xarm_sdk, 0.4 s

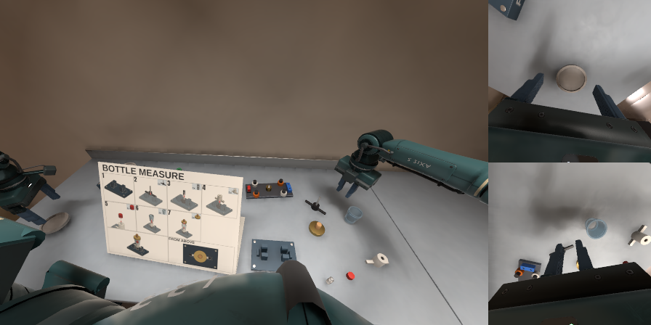R 563 -228 110, 0 -1 -100, -68 -74 0, 24. L 242 751 88, 0 0 -100, -80 -60 0, 95. Base. Head 15 41. Camera 110 22 569, 73 20 -66, 26 -97 0
right.set_servo_cartesian([562.6, -228.4, 110.1, 179.7, -0.4, -42.5])
right.set_gripper_position(185)
left.set_servo_cartesian([242.0, 750.7, 87.8, 179.9, 0.0, -53.4])
left.set_gripper_position(735)
base.move(0.0, 0.0, 0.0)
head.move(15.0, 41.1)

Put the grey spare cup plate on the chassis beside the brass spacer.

right.set_servo_cartesian([562.8, -228.5, 109.9, 179.7, -0.4, -42.5])
left.set_servo_cartesian([227.9, 759.3, 54.2, 180.0, 0.1, -51.7])
base.move(0.0, -0.1, 0.0)
